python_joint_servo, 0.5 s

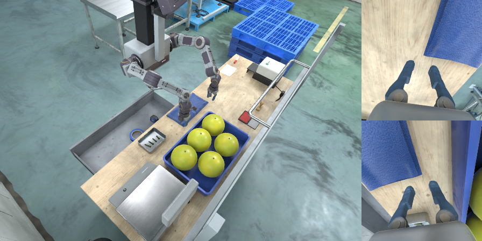R joints 110 12 42 73 53 -31 -117, 475 -169 963, 1 0 -100, 100 0 1, 30. L joints 114 5 29 73 37 -39 -108, 483 167 963, 0 0 -100, -100 1 0, 30. Torso joints 549. Base. Camera 927 -896 2069, -34 52 -79, 78 62 7
right.servo_j([1.926, 0.209, 0.736, 1.271, 0.916, -0.539, -2.041])
right.gripper.move(0.030)
left.servo_j([1.992, 0.096, 0.498, 1.267, 0.647, -0.676, -1.884])
left.gripper.move(0.030)
torso.move(0.549)
base.move(0.000, 0.000, 0.000)

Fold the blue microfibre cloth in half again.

right.servo_j([2.086, 0.505, 0.876, 1.661, 0.979, -0.413, -1.700])
left.servo_j([2.047, 0.008, 0.413, 1.402, 0.458, -0.632, -2.274])
